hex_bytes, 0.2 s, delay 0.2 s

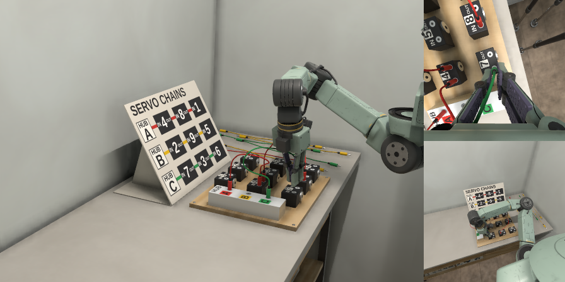R 236 503 1293, 16 97 19, 74 1 -67, 9. Base. Camera 604, 1 30 95, 100 -3 0

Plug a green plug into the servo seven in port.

7F580082C800800800F56800800800
